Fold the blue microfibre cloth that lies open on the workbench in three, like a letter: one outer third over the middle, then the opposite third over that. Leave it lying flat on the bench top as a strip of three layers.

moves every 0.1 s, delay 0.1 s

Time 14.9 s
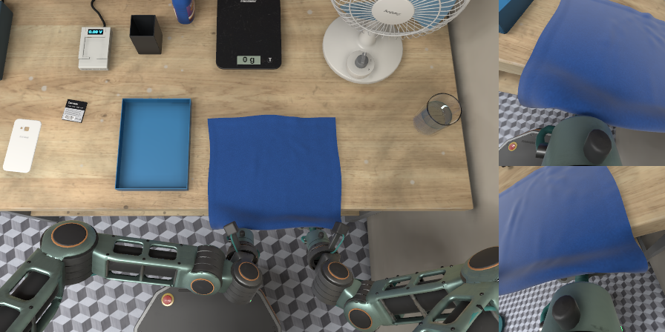C576 R529737282486565575599516504040e589652246 L491737281500565576600500500040e410690258

R503475511 L501476510
R505479520498500500500 L498480518499500500500
R508483526497500499500 L494484526497500500500
R512486529496500498500 L489488528495500500500
R514489527495499498500 L485490526495500500500
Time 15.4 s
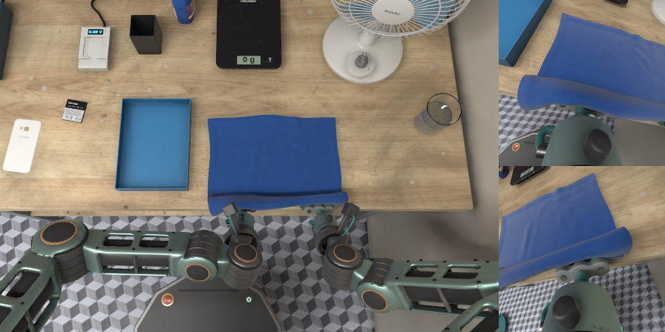C576 R532726290487566574599515504040e593636244 L490726289500567574600500501040e407690259

R516491524496500499500 L484491523497500500500
R515492522497500499500 L484492521498500500500
R513493522497500499500 L486492522498500500500
R511493522497500499500 L488493522498500500500
R507496515 L493496514
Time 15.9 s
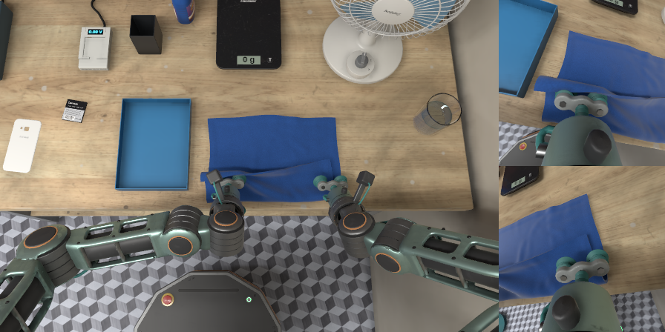C576 R540721303488571569599514504040e593623245 L482722302499572570600500501040e400693257

R502498506
hold
hold
L499500500
hold
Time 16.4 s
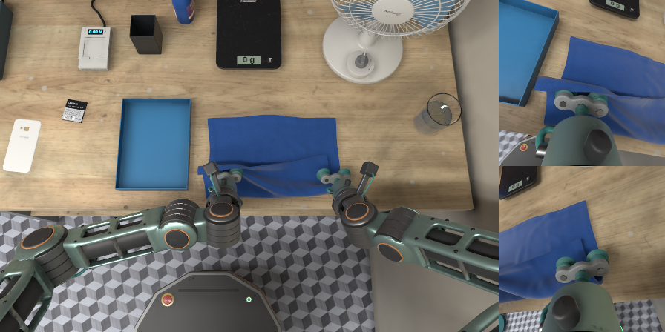C576 R541720305488572568599513504040e592621246 L481721304499572570600500501040e399693257

R498500500
R498500501
hold
hold
hold
R484502507498503503500
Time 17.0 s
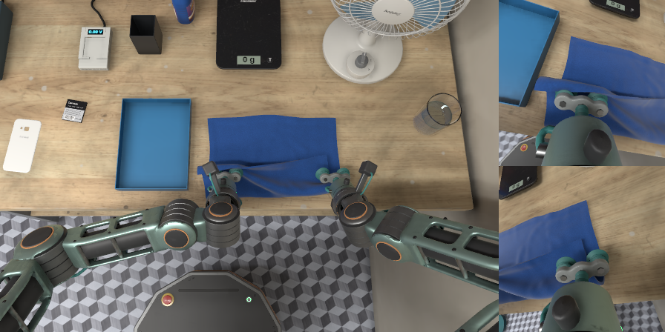C576 R541720305488572568599513504040e592621247 L481721304499572570600500501040e399693257

R469504514495506506500
R461505519494507508500
R464505519494507507500
R476510512496504504500
R491515507
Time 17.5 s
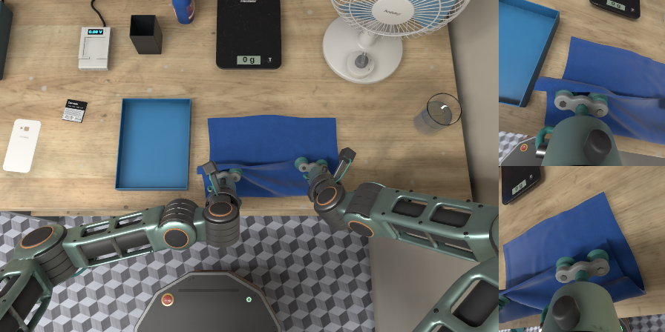C576 R527723312487576564597523493040e581621260 L481721304499572570600500501040e399693257

R499517505
R500515507
R498514509 L500500500
R498513508 L498500501499501499500
R499509504 L491500501499505498500
